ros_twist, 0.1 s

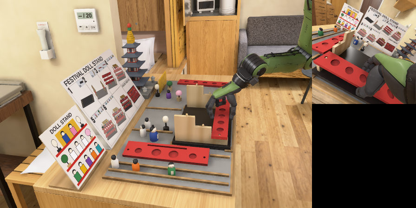R 345 -265 63, 7 11 -99, 87 -49 1, 54, tips 15 12 124, 24 81 125, 6 81 125, -10 43 56. Base. Camera 782 580 592, -19 -88 -45, -97 25 -7

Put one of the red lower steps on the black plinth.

twist: {linear: {x: 0.000, y: 0.000, z: 0.000}, angular: {x: 0.00, y: 0.00, z: 0.00}}
gripper: {position: 0.071}
thumb: {thumb_x: 0.000, thumb_y: -0.027, thumb_z: 0.000}
index: {index_x: 0.002, index_y: 0.038, index_z: 0.000}
middle: {middle_x: 0.000, middle_y: 0.038, middle_z: 0.000}
ring: {ring_x: 0.000, ring_y: 0.000, ring_z: 0.030}
cmd_vel: {linear: {x: 0.000, y: 0.000}, angular: {z: 0.00}}
